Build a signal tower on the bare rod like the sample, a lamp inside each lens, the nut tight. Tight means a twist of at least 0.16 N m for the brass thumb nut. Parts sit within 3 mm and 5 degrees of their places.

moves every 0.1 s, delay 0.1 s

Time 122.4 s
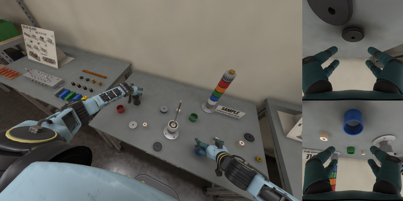C551 R570648300499573568400500498080t518452631i519548631m481548631r481452631e615582205 L469661407515573567402500521066t518541626i519459626m481459626r481541626e424593308

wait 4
L500500499t500498496i500502496m500502496r500498496
L500502500t500497500i500505500m500505500r500495500
L500506501t500499497i500501497m500502497r500499497
L500510501501500500500i500500498
L500512501
L501514501502500500500m500499499
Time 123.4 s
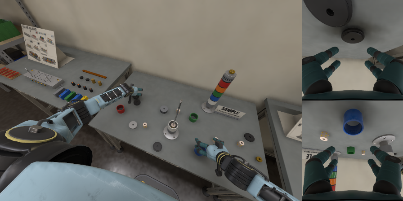C551 R570648300499573568400500498080t518452631i519548631m481548631r481452631e615582205 L468663408515573567402500521061t518539623i519462623m481462623r481538623e426593309

L500514501
L501514500
L500510500
L500507499
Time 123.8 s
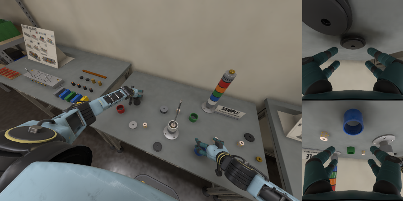C551 R570648300499573568400500498080t518452631i519548631m481548631r481452631e615582205 L469668408515572568402500521062t518539622i519461622m481461622r481539622e431595309

hold
hold
hold
hold
hold
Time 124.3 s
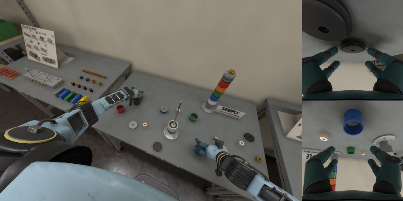C551 R570648300499573568400500498080t518452631i519548631m481548631r481452631e615582205 L469670408515572568402500521062t518539622i519461622m481461622r481539622e431595309

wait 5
L500500498
hold
L501501499
hold
L501501500
L500501499
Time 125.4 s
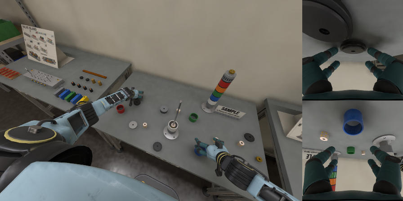C551 R570648300499573568400500498080t518452631i519548631m481548631r481452631e615582205 L469670408515572568402500521062t518539622i519461622m481461622r481539622e432595309

hold
L499501499
hold
L500499499
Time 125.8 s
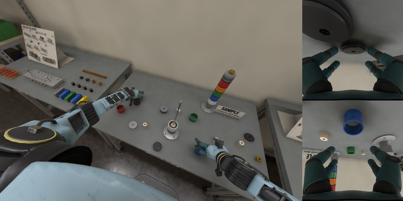C551 R570648300499573568400500498080t518452631i519548631m481548631r481452631e615582205 L469670408515572568402500521062t518539622i519461622m481461622r481539622e432595309

hold
hold
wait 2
Li500499500
L499499499t500494495i500507494m500507494r500493494
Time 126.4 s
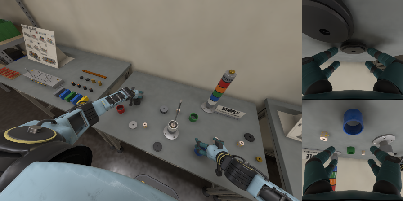C551 R570648300499573568400500498080t518452631i519548631m481548631r481452631e615582205 L469670408515572568402500521062t518539622i519461622m481461622r481539622e432595309

Lt500492494
Lt500493494i500507494m500506494r500494494
Lt500494494i500506494m500506494r500494494
Lt500495495i500505495m500505495r500495495
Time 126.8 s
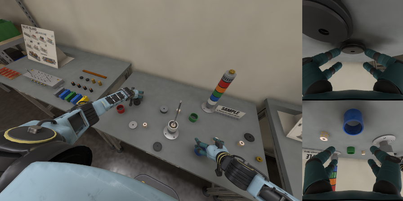C552 R570652298498573568400500497080t518452631i519548631m481548631r481452631e616586204 L467675405514572568402500520045t518531614i519469615m481469615r481531615e431599305

Lt500501501i500499501m500504496r500496496
Lm500503497r500497497
Lm500503497r500497497
Lm500503498r500497498
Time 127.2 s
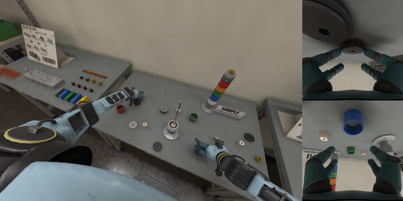C551 R570648300499573568400500498080t518452631i519548631m481548631r481452631e615582205 L469670408515572568402500521047t518532615i519468616m481475610r481526610e432595309

Lm500503498r500497498
Lm500504499r500496499
Lm500504500r500496500
Lm500505500r500495500
Lm500505500r500495500
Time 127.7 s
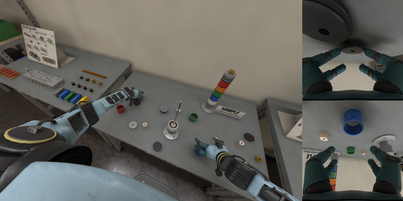C551 R570648300499573568400500498080t518452631i519548631m481548631r481452631e615582205 L469670408515572568402500521048t518532615i519468616m481479609r481521609e432595309

Lm500505500r500495500
Lm500505500r500495500
Lm500505500r500495500
Lm500505500r500495500
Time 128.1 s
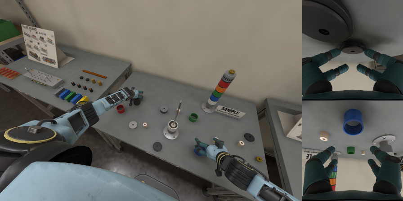C551 R570648300499573568400500498080t518452631i519548631m481548631r481452631e615582205 L469670408515572568402500521048t518532615i519468616m481484609r481516609e432595309

Lm500505500r500495500
Lm500505500r500495500
Lm500505500r500495500
Lm500505500r500495500
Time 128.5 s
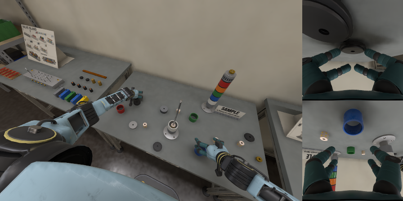C551 R570648300499573568400500498080t518452631i519548631m481548631r481452631e615582205 L469670408515572568402500521048t518532615i519468616m481490609r481510609e432595309

Lm500505500r500495500
Lt500498500i500502500m500501499r500499499
Lt500496499i500506498m500502497r500498497
hold
Lt500496498
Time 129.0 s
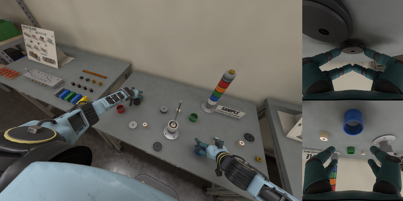C551 R570648300499573568400500498080t518452631i519548631m481548631r481452631e615582205 L469670408515572568402500521044t518530615i519470615m481493608r481507608e432595309

Li500504498m500502499r500498499
hold
Li500503499m500503499r500497499
Lt500497498i500504498m500504498r500496498
Li500505498
Lt500496498i500506497m500505497r500495497
Lt500496498
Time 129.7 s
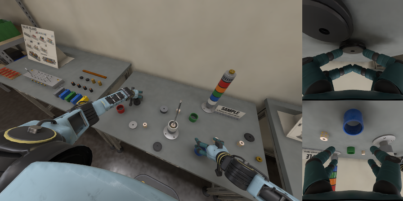C551 R570648300499573568400500498080t518452631i519548631m481548631r481452631e615582205 L469670408515572568402500521038t519527613i519473613m481494608r481506608e432595309

Li500507496m500506496r500494496
Lt500498499i500504498m500503498r500497498
Li500503499m500502499r500498499
hold
Li500504498m500503498r500497498
Lt500499499i500502499m500502499r500498499
Lt500501500i500501500m500500499r500500499
Lt500503503i500496503m500498500r500502500
Lt500507506i500493506m500496500r500504500
Lt500510511i500486515m500484500r500516500
L500500499t500520518i500480518m500471511r500529511
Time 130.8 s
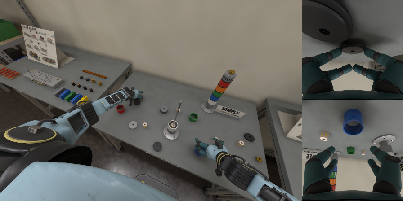C551 R570648300499573568400500498080t518452631i519548631m481548631r481452631e615582205 L469670408515572568402500521048t519533617i519468617m481491609r481509609e432595309

Lt500513514
Lt500504505i500490507m500482508r500518508
Lt501497496i500500497r500508503
Lt500492488i500502496m500496501
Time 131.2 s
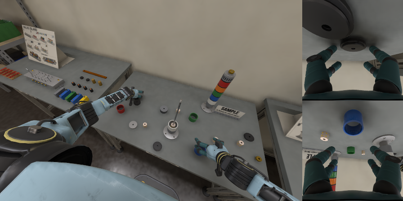C550 R570648300499573568400500498080t518452631i519548631m481548631r481452631e615582207 L469669409515572568402501521073t518545631i519455632m481463619r481537619e432595310

Lt500494491i500504493
Lt500496493i500506491
Lt500496501i500510499m500507499r500494499
Lt500499498i500505494m500500501r500501500
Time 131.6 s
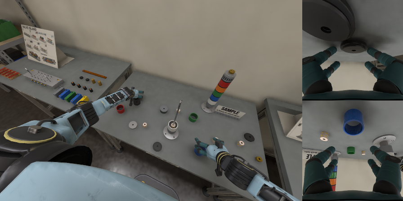C551 R570648300499573568400500498080t518452631i519548631m481548631r481452631e615582205 L469670408515572568402501521062t518538621i519460624m481463620r481537620e432595309

Lt500500499i500503495
Li500502494m500497501
Li500500498m500498500
Li500499500
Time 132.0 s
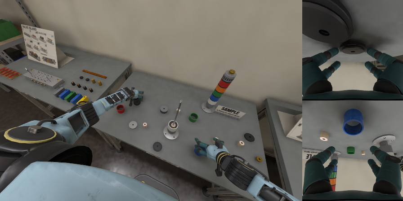C551 R570648300499573568400500498080t518452631i519548631m481548631r481452631e615582205 L469671408515572568402500521058t518538620i519463619m481462620r481538620e432595309

L500497499i500499501
L499494499
L499491499
L499490499
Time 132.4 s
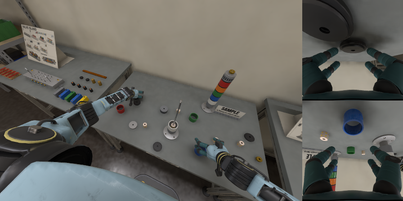C551 R570648300499573568400500498080t518452631i519548631m481548631r481452631e615582205 L469669408515572568402500521060t518538620i519462620m481462620r481538620e431595309

L500491499
hold
hold
L500498499
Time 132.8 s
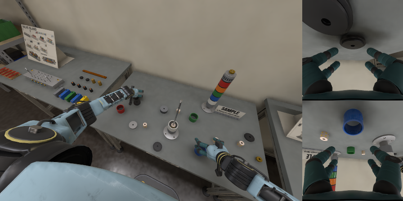C551 R570648300499573568400500498080t518452631i519548631m481548631r481452631e615582205 L469667408515572568402500521060t518538620i519462620m481462620r481538620e430595309

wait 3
Lt500504503i500496504m500496503r500504504
Lt500513508i500487509m500487508r500513509
Lt500520510i500480510m500481510r500519510
Lt500520508i500478508m500478508r500522508
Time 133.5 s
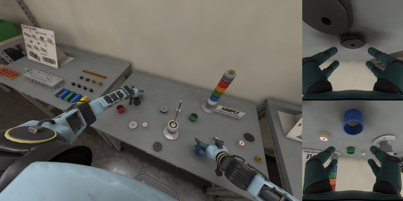C551 R570648300499573568400500498080t518452631i519548631m481548631r481452631e615582205 L469667408515572568402500521076t518547626i519454626m481454625r481546626e430594309

Li500487504m500487504r500513504
Lt500508500i500491501m500491501r500509501
hold
Lm500497500
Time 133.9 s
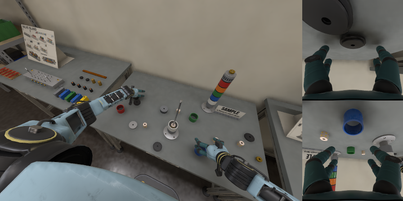C551 R570648300499573568400500498080t518452631i519548631m481548631r481452631e615582205 L469667408515572568402500521112t518565631i519436631m481436631r481564631e430594309

Lt500495500i500506500m500506500r500494500
L500500498t500488500i500512500m500512500r500488500
L499500497t500488500i500511500m500512500r500489500
L499500496t500489500i500511500m500511500r500489500
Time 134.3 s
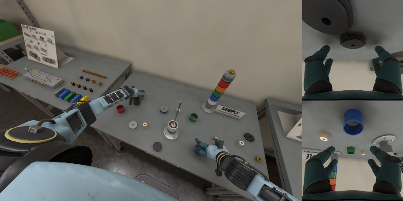C551 R570648300499573568400500498080t518452631i519548631m481548631r481452631e615582205 L469667408515572568402500521098t518557631i519442632m481442632r481557632e430595309

L499500496t500489500i500511500m500511500r500489500
L499501496t500488500i500511500m500511500r500489500
L499501496t500496500i500510500m500510500r500490500
L499501496t500494500i500510500m500510500r500490500
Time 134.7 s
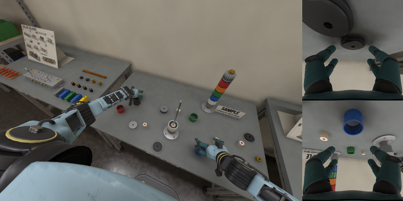C551 R570648300499573568400500498080t518452631i519548631m481548631r481452631e615582205 L469668407515572568402500521071t518543631i519456632m481456631r481544632e429595308

L499501496t500497500i500503500m500503500r500497500
Lt500491499i500511499m500511499r500490499
Lt500499500i500500499m500499500r500501500
hold
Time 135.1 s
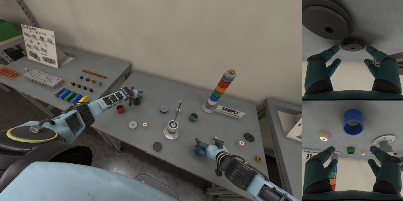C551 R570648300499573568400500498080t518452631i519548631m481548631r481452631e615582205 L469668406515572568402500521057t518537631i519464631m481464631r481537631e428595308

Lt500503500r500504500
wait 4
L500500499
hold
L500501499
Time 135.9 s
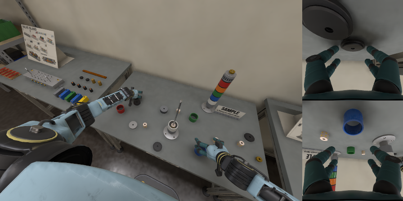C551 R570648300499573568400500498080t518452631i519548631m481548631r481452631e615582205 L469668406515572568402500521063t518540631i519461631m481460632r481540631e428595308

hold
L500501499
L500501499
hold
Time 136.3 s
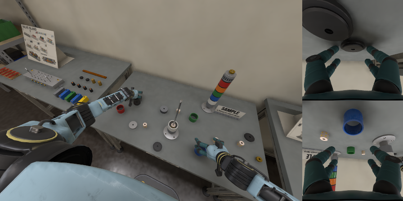C551 R570648300499573568400500498080t518452631i519548631m481548631r481452631e615582205 L469669406515572568402500521063t518540631i519461631m481460631r481540631e429595308

L499501499
hold
L499501499
L499502499i500499501
L500499499
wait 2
